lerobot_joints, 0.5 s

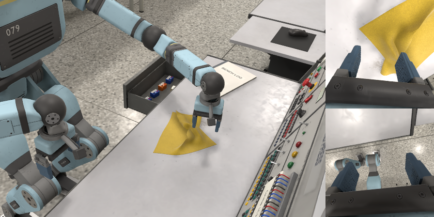R joints 80 57 -85 112 -96 89 -125, 537 -312 323, 0 0 -100, 0 -100 0, 94. L joints 64 12 -57 54 55 -95 -40, 768 154 222, -1 -1 -100, -96 -29 1, 70. Torso joints 262. Camera 1088 -754 1021, -38 69 -61, 86 50 3
{"right_j1.pos": 80.1, "right_j2.pos": 57.2, "right_j3.pos": -85.4, "right_j4.pos": 112.2, "right_j5.pos": -96.4, "right_j6.pos": 88.6, "right_j7.pos": -125.2, "right_grip.pos": 100, "left_j1.pos": 63.8, "left_j2.pos": 12.4, "left_j3.pos": -57.1, "left_j4.pos": 54.3, "left_j5.pos": 54.6, "left_j6.pos": -94.9, "left_j7.pos": -39.9, "left_grip.pos": 74, "t1.pos": 262.3}

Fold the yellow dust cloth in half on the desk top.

{"right_j1.pos": 80.1, "right_j2.pos": 57.3, "right_j3.pos": -85.4, "right_j4.pos": 112.2, "right_j5.pos": -96.3, "right_j6.pos": 88.6, "right_j7.pos": -125.2, "right_grip.pos": 100, "left_j1.pos": 66.4, "left_j2.pos": 6.8, "left_j3.pos": -57.6, "left_j4.pos": 43.1, "left_j5.pos": 53.1, "left_j6.pos": -91.0, "left_j7.pos": -42.8, "left_grip.pos": 74, "t1.pos": 262.3}
